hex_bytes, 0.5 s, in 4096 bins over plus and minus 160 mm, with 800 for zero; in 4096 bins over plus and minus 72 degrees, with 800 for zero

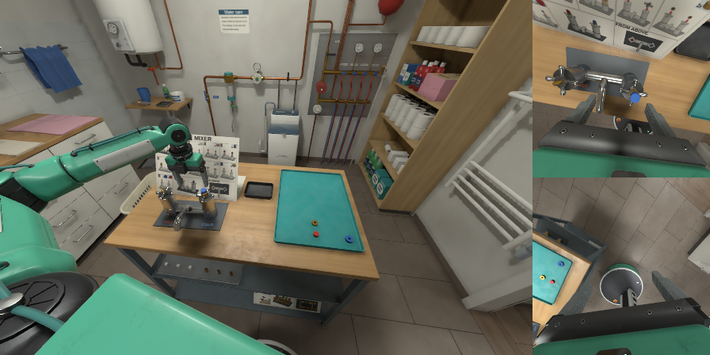R 522 327 113, 0 100 0, 57 0 -82, 110. L -276 447 496, 0 100 0, 100 0 -8, 90. Base. Camera 1469, 0 65 76, 100 0 0

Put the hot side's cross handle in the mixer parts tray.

7FD7FC7FE8008008000008182A180E8008008002E3800800800
